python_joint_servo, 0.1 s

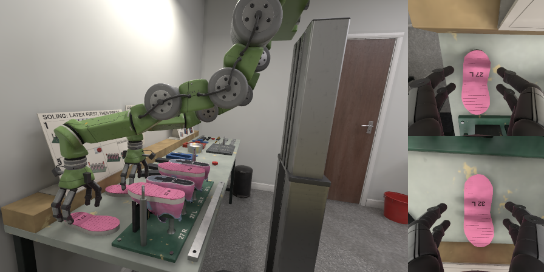R joints -29 20 31 33 32 -102 -34, 532 49 859, 0 0 -100, -8 100 0, 107, tips 19 -61 147, 18 62 147, -18 62 147, -18 -61 147. L joints 9 19 45 11 27 -91 107, 584 281 848, -1 0 -100, 0 -100 0, 79, tips 18 46 147, 18 -49 146, -18 -48 146, -18 50 147. Torso joints 825. Base. Camera 69 726 1219, 24 -95 -18, -97 -25 5
right.servo_j([-0.501, 0.355, 0.541, 0.582, 0.555, -1.785, -0.590])
right.gripper.move(0.107)
right.move_thumb(0.019, -0.061, 0.147)
right.move_index(0.018, 0.062, 0.147)
right.move_middle(-0.018, 0.062, 0.147)
right.move_ring(-0.018, -0.061, 0.147)
left.servo_j([0.163, 0.338, 0.784, 0.198, 0.469, -1.580, 1.870])
left.gripper.move(0.079)
left.move_thumb(0.018, 0.046, 0.147)
left.move_index(0.018, -0.049, 0.146)
left.move_middle(-0.018, -0.048, 0.146)
left.move_ring(-0.018, 0.050, 0.147)
torso.move(0.825)
base.move(0.000, 0.000, 0.000)

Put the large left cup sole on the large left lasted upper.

right.servo_j([-0.506, 0.376, 0.475, 0.566, 0.514, -1.695, -0.625])
right.gripper.move(0.102)
right.move_thumb(0.019, -0.059, 0.147)
right.move_index(0.018, 0.058, 0.147)
right.move_middle(-0.018, 0.058, 0.147)
right.move_ring(-0.018, -0.058, 0.147)
left.servo_j([0.165, 0.399, 0.651, 0.199, 0.429, -1.478, 1.828])
left.gripper.move(0.075)
left.move_thumb(0.018, 0.047, 0.147)
left.move_index(0.018, -0.044, 0.146)
left.move_middle(-0.018, -0.043, 0.146)
left.move_ring(-0.018, 0.047, 0.147)
